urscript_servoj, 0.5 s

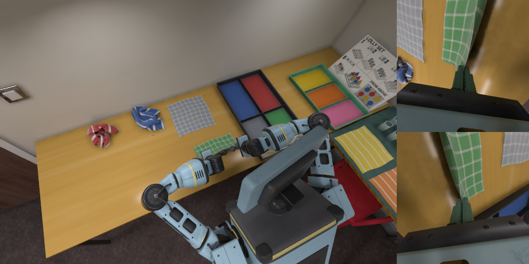R joints 143 29 -106 123 -109 78 7, 503 -89 866, 49 0 -87, 87 0 49, 2. L joints 143 35 -106 126 -110 77 4, 504 122 866, 49 0 -87, -87 0 -49, 2. Torso joints 292. Base. Camera 172 353 1943, 41 -22 -89, -41 -91 4
servoj([2.5043, 0.5023, -1.8542, 2.1429, -1.9025, 1.3564, 0.1280]) # right
rq_move(249) # right
servoj([2.4999, 0.6171, -1.8581, 2.1956, -1.9242, 1.3426, 0.0671]) # left
rq_move(249) # left
set_torso([0.292])
set_base([0.000, 0.000, 0.0000])

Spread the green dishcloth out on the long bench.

servoj([2.4557, 0.4691, -1.9370, 2.3341, -2.1825, 1.4448, 0.3973]) # right
rq_move(251) # right
servoj([2.4372, 0.5982, -1.9359, 2.3976, -2.2253, 1.4379, 0.3316]) # left
rq_move(250) # left
set_torso([0.296])
